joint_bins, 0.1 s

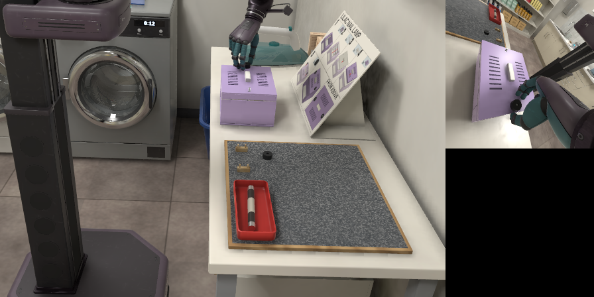R joints -12 88 56 57 -63 100 -172, 492 254 122, 0 0 -100, -58 -82 0, 39, tips 15 19 124, 24 74 125, 6 73 125, -10 40 66, -21 40 59. Torso joints 880. Base. Camera 369 -1260 685, 4 86 -50, 100 -1 5

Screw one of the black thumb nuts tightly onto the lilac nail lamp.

128 129 131 126 126 130 128 105 128 128 128 128 128 128 128 128 128 128 128 128 128 128 128 127 128 128 128
